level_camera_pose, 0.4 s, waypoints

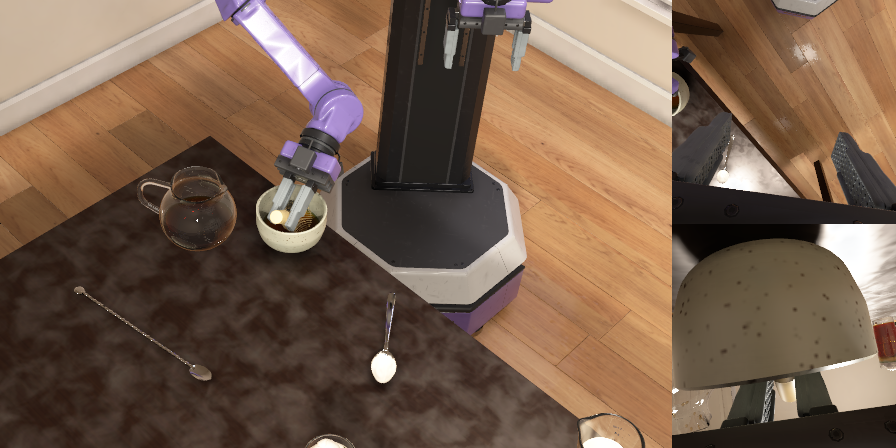R -26 1323 1259, -40 48 -78, 89 0 -45, 22. L 277 1070 1374, 0 100 0, 100 0 0, 94. Camera 1398, 3 73 69, 100 -5 0
R494831565460548422589500455022 L569767594500600500600500500094

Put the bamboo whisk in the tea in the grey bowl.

R493831565460548422589500455037 L569768594
